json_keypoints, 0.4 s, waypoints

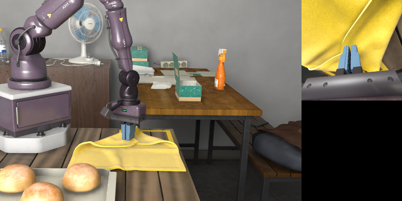R 253 180 36, 0 1 -100, -96 -27 0, 3. Camera 1025 -605 417, -64 73 -24, 75 66 3
{"arm": {"points": [252.4, 179.9, 156.3, 263.5, 183.6, 36.3, 241.6, 177.3, 36.3]}}

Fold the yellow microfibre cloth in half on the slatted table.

{"arm": {"points": [243.7, 176.8, 181.7, 254.7, 180.3, 61.7, 232.2, 173.8, 61.7]}}
